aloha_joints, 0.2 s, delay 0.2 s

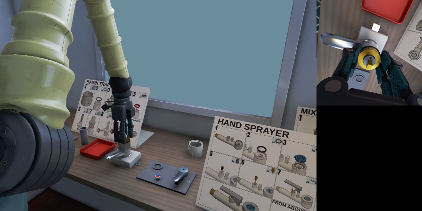R joints 148 -5 -1 126 12 -22 93, 590 -207 118, 0 0 -100, 97 -22 0, 44. Torso joints 629. Base. Camera -213 -502 556, 93 17 -34, 18 -98 1
[2.590, -0.086, -0.018, 2.201, 0.214, -0.392, 1.630, 0.39, 0.629, 0.000, 0.000, 0.000]

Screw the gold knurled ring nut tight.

[2.587, -0.087, -0.020, 2.197, 0.220, -0.400, 1.681, 0.50, 0.629, 0.000, 0.000, 0.000]
